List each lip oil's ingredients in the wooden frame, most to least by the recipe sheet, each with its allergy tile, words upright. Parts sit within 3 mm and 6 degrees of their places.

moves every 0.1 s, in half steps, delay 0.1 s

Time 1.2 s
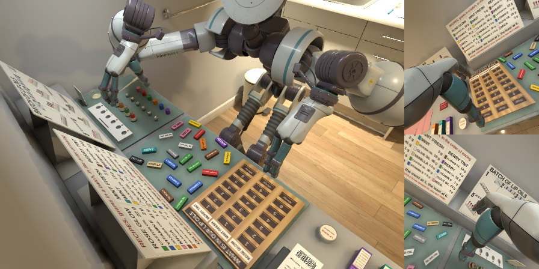C546 R434626427501600501429501429119t521487652i530630654m506630655e406639526 L555633359500600501570500571119t521514652i530370654m506370654e675632383

hold
R500496500 L500498500
R500490500e502490500 L500490500e502486502
R502480500e504480502 L502480500e505474505
R502470502e504472502 L502470502e507462507
R502464502e504466502 L500464502e509450507
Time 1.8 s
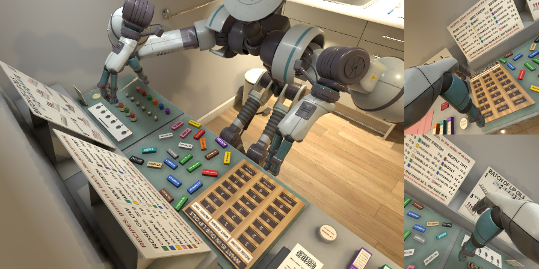C546 R434623427501600501429501429119t521487652i530630654m506630655e407637526 L555630359500600501570499571119t521514652i530370654m506370654e676629383

R500456500e506462499 L500456500e511436511
R500448500e506456497 L500448500e514422514
R500446500e506454497 L500446500e514418516
R500448500e506456499 L500448500e514422516
R500454500498500502500e506458501 L498458500500500500500e510428513
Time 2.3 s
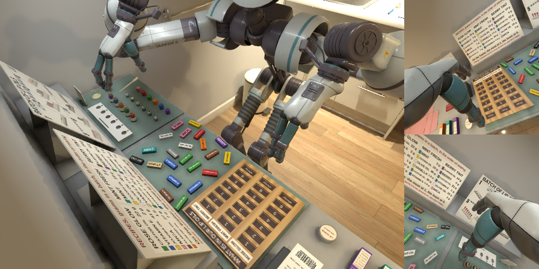C546 R434609428501600501429501429119t521487652i530630654m506630655e408625526 L555616360500600500570500571119t521514652i530370654m506370654e679610386

R500458500e504462502 L498458500e509438511
R500464500e504466502 L498462500e507452509
R500466500e504468500 L500466500e507452509
R500468500e504470500 L500468500e507454509
R500468500e504470500 L500468500e505456507
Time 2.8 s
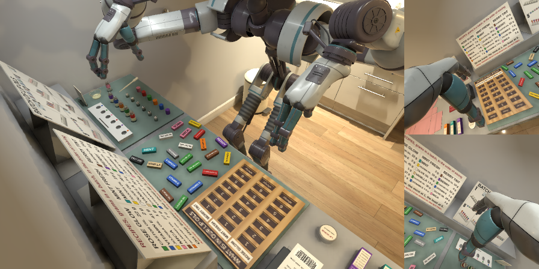C546 R434598428500600500429500429119t521487652i530630654m506630655e409615526 L555605360500600500570500571119t521514652i530370654m506370654e681592390

R500464500e506468499 L500466500e505454509
R500464500e506466501 L500464500e507452509
R500464502e506466503 L500464500e507448509
R500460502e506462501 L500460500e507442511
R500460500e506464499 L500460500e507446511
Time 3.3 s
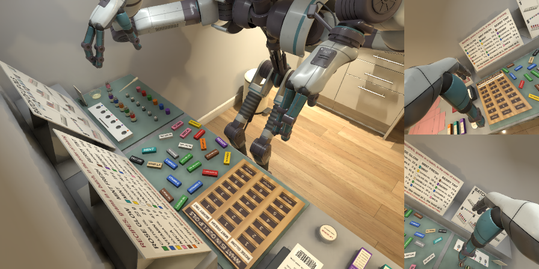C546 R434588428500600500429500429119t521487652i530630654m506630655e411606526 L555596360500600500570500571119t521514652i530370654m506370654e683578392

R502468500e506470499 L500466502e507454509
R502470500e508470501 L500468500500500502500e507456509
R500460500e508462503 L500462500e507446511
R500458500e508460503 L502460500e507440511
R500460500e510462503 L502460502e507438513
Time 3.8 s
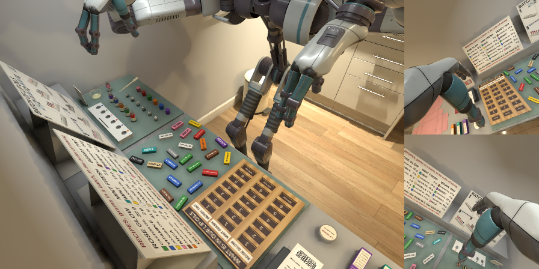C546 R434578428500600500429500429119t521487652i530630654m506630655e412597527 L555585360499600500570501571119t521514652i530370654m506370654e684563395

R500458500e511460505 L500458500e507436513
R502456500500500502500e511458507 L500458500e506430515
R502458502e513458508 L500458500e506428515
R500460502e515460508 L500460502e506428515
R498458500e517458510 L500458500e506424517
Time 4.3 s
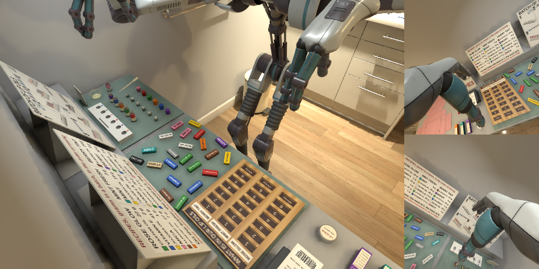C546 R435567428499600500429500429119t521487652i530630654m506630655e416586528 L555574360499600500570501571119t521514652i530370654m506370654e686544399

R498462500e519460510 L500462500e504420519
R500470500e521466513 L500468500e504422519
R498482498500500498500e522472517 L498478500500502500500e500426516
R498492496e517486510 L498490498e497446510
R497504496e510504499 L496502498502500500500e496476503
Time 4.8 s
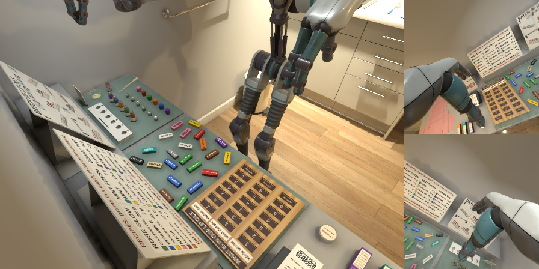C546 R434558428500600500429500429119t521487652i530630654m506630655e421575531 L555565360500600500571500571119t521514652i530370654m506370654e686522404

R497512496502500498500e503514494 L498508498e496500498
Re501504494 L498498496500500500500e500506498
R502490500
hold
hold
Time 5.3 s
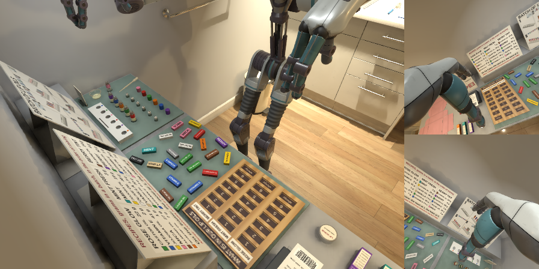C546 R434560427501600501429502429119t521487652i530630654m506630655e422577530 L555567359500600501571499571119t521514652i530370654m506370654e686519404

Li499500500m500502500
Li497500500m500524498
Li494500500m500554482
L500498500i493500499m502565454
Lm503546449
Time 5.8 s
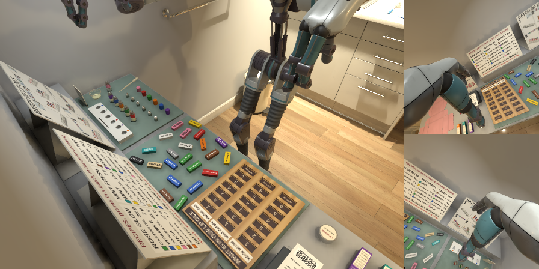C546 R434560427501600501429502429119t521487652i530630654m506630655e422577530 L555567359500600501571499571101t521514652i525371653m506414643e686519404

Lm502519465
hold
Lm500501492
hold
hold
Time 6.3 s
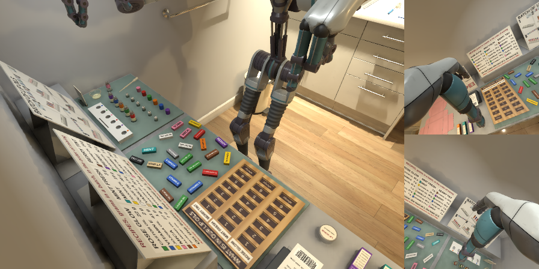C546 R434560428501600501429501429119t521487652i530630654m506630655e422577530 L555566360500600501571499571083t521514652i522374654m508446597e686519404

L502502498
L505506495
L507512491502500502500
L510518487
L512526485502500502500
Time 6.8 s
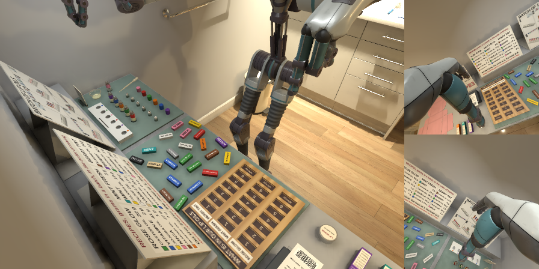C546 R434560428501600501429501429119t521487652i530630654m506630655e422577530 L556569358499600502571499571083t521514652i522374654m508446593e687521403

L514534484e511536495
L514540482504502500500e513538495
L512544481504502502500e511548493
L510552481504502502500
L508558483504504502500
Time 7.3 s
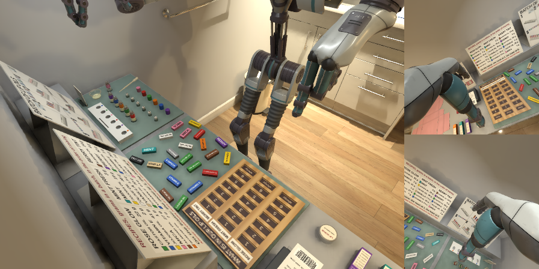C546 R434560428501600501429501429119t521487652i530630654m506630655e422577530 L559579353498600505572499570083t521514652i522374654m508446593e690532402

L506566485506504503500
L499572488506506503500e503576488
L493578493504508500500e496582485
L486584498504510500500e490586485
L477588503506512503500e484588484
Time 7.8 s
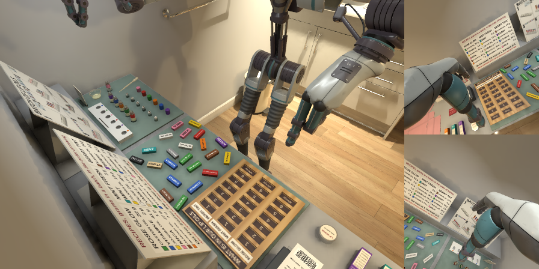C546 R434560427501600501429501429119t521487652i530630654m506630655e422577530 L559599350496599510576496565083t521514652i522374654m508446593e690552398

L469588508504512502500e476590483
L460594517504514500500e472590483
L449586524504516502500e466586484
L442590533504518502500e456588483
R498502500500500500500 L435590541502520502500e452586484
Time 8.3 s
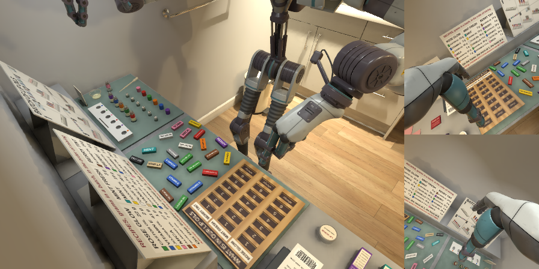C546 R434559427501600501429501429119t521487652i530630654m506630655e422576530 L549624355496599515584495554083t521514652i522374654m508446593e684577394

L426582546502522502500e444580483
L421578553502524502500e436576482
L416574560500526502500e431574484
R500502502 L414568566498526502500e427568485
L413558568496526503500e425558487
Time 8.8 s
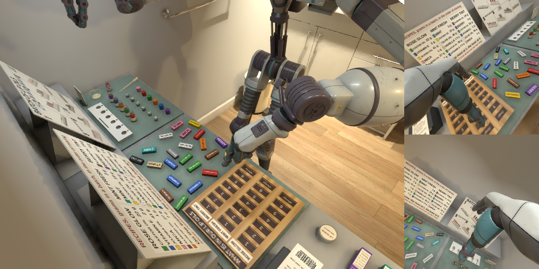C546 R434560427501600501429501429119t521487652i530630654m506630655e422577530 L530645368499598517593495536083t521514652i522374654m508446593e667600389

L415554574496526503500e425554491
L416548577496526503500e423550491
L416540577496526503500e420542492
L422540577494526501500e422538495
L426530576494526503500e424530495
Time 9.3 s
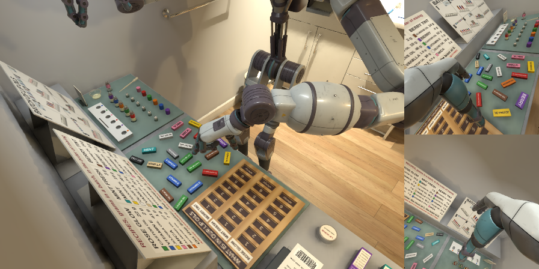C546 R434560428501600501429501429119t521487652i530630654m506630655e422577530 L504660390501599513600498509083t521514652i522374654m508446593e646614386

R500502500 L433526575494524503500e430528496
L439522571494522503500e434524498
L446516564492522503500e438516499
L453512559494520503500e444512499
L459514554494518503500e450512500
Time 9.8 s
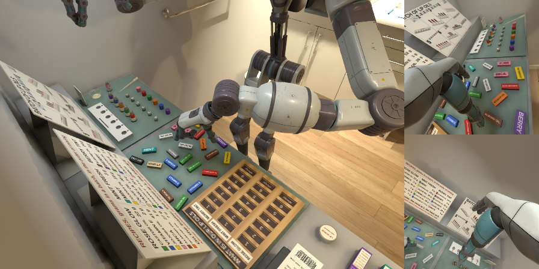C546 R434559427501600501429501429119t521487652i530630654m506630655e422576530 L487666408501600506599499487083t521514652i522374654m508446593e626621385

L464510546494514501500e456508501
L471506539496512502500e464506502
L478504532498510502500e471504503
L485506524498508502500e480504502
L490502515498506502500
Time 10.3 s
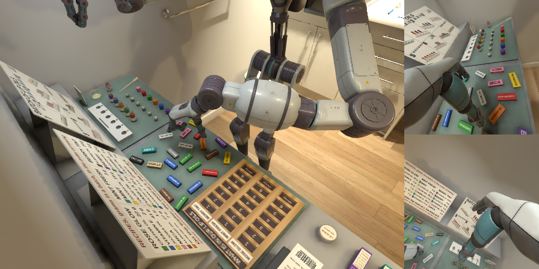C546 R434560428501600501429501429119t521487652i530630654m506630655e422577530 L479669419501600501597500475083t521514652i522374654m508446593e614623385

hold
hold
L500500500
hold
hold
L498510500t500497501i500504501
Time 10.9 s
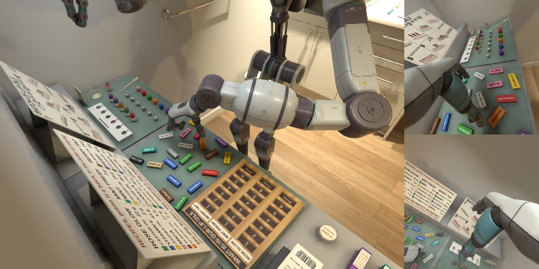C546 R434559427501600501429501429119t521487652i530630654m506630655e422577530 L478669420500600500596500473083t521514652i522374654m508446593e613623386

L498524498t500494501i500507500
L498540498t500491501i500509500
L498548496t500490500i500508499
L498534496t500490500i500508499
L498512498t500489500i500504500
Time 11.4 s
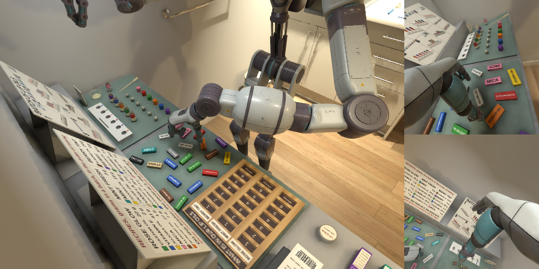C546 R434560427501600501429501429119t521487652i530630654m506630655e422577530 L478678420501600501596500473065t522502653i522387655m508446593e613626387

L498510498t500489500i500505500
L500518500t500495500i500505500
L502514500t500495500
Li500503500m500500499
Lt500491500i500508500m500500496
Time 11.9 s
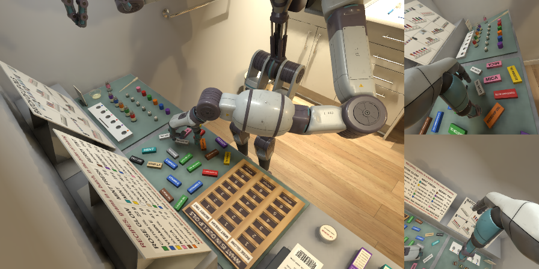C546 R434560428501600501429501429119t521487652i530630654m506630655e422577530 L477681420500600501596500473050t522490653i522395654m508446593e613628388

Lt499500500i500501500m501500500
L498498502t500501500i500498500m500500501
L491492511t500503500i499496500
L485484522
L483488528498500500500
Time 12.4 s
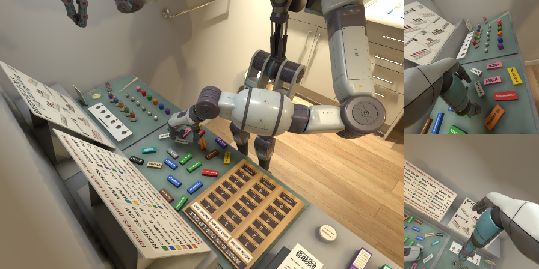C546 R434559427501600501429501429119t521487652i530630654m506630655e422577530 L476679421500600501596500473047t522488653i521396655m508446593e612628388

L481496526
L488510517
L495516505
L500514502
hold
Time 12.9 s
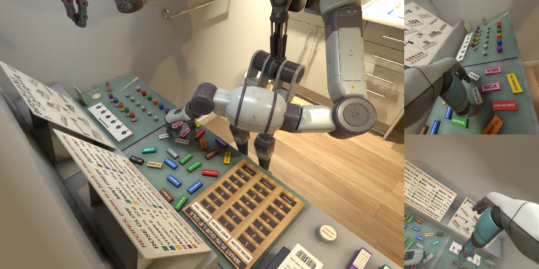C546 R434560428501600501429501429119t521487652i530630654m506630655e422577530 L473680426500600500596499473047t522489653i521396655m508446593e608630390

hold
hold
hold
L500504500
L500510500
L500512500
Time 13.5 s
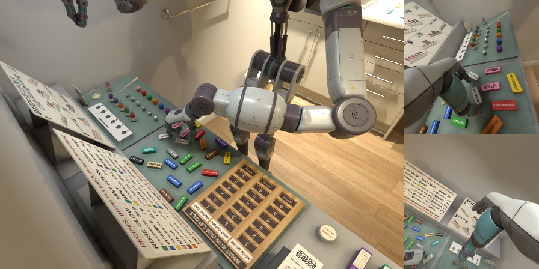C546 R434559428501600501429501429119t521487652i530630654m506630655e422577530 L473682426500600500596500473047t522489653i521396655m508446593e608630390

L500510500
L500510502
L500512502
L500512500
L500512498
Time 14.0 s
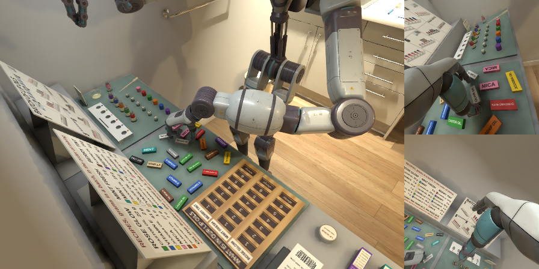C546 R434560428501600501429501429119t521487652i530630654m506630655e422577530 L473685426500600500596500473047t522489653i521396655m508446593e608631391

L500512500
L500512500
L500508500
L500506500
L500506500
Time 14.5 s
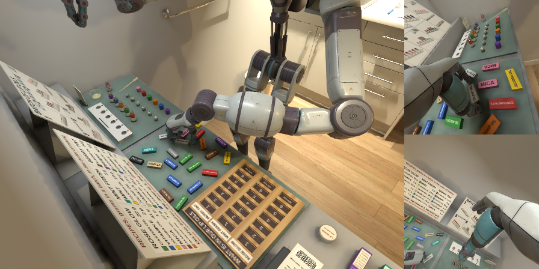C546 R434560428501600501429501429119t521487652i530630654m506630655e422577530 L473687426500600500596500473047t522489653i521396655m508446593e608632392

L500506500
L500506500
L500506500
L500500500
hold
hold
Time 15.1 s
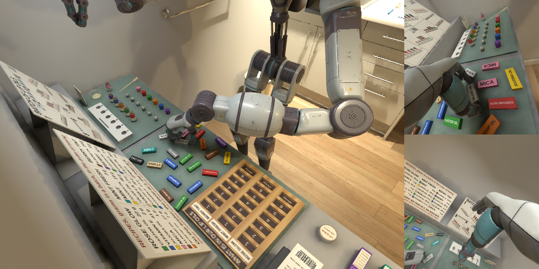C546 R434559428501600501429501429119t521487652i530630654m506630655e422577530 L473688426501600500596499473048t522489653i521396655m508446593e608633392

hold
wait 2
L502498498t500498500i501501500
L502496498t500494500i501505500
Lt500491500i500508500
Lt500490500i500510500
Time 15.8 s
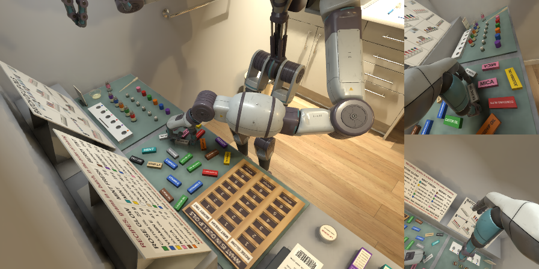C546 R434559428501600501429501429119t521487652i530630654m506630655e422577530 L473688426500600500596500473045t521487653i522397655m508446593e609633392

Lt499500500i500501500
Lt500497500i500504500m500500499
Lt501492499i501509499m500500496
Lt501486498i501514498
L500496500t501487498m500500496
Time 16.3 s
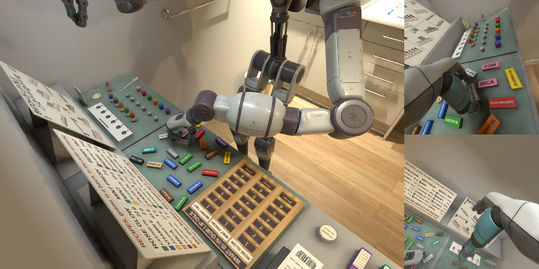C546 R434559428501600501429501429119t521487652i530630654m506630655e422577530 L473688426500600500596500473034t521480653i522405655m508446591e609633392

L500478500t501486498i502514498m500500496
L502460496500502500500m500500496
L508450481500506500500m501500496
L519452462500508500500t500486498m501500496
L532460431502514500500
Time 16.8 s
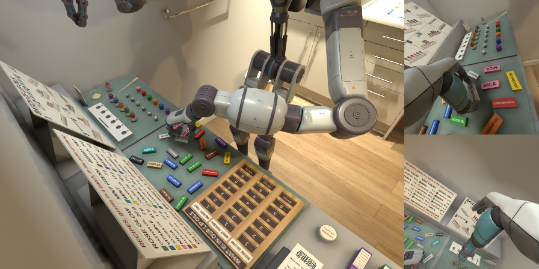C546 R434559428501600501429501429119t521487652i530630654m506630655e422577530 L474681424500600499596500471033t522479653i522406654m509445584e609629390

L543474408502520498500m500500496
L549486393500524498500
L552496387500524498500
L552500385500524498500t501486498m500499499
L552502387500524498500
